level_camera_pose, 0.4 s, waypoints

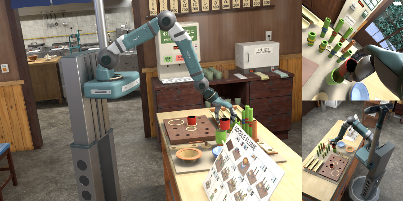R 335 583 1579, 0 100 0, 100 0 -8, 44, tips 16 16 124, 24 75 125, 6 76 125. Base. Camera 736, -2 27 96, 100 8 0
R584646645500600500600500492044t500500500i500500500m500500500 B500500500

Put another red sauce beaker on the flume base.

R561650675500600500599500515030t501521496i499490498m500489497
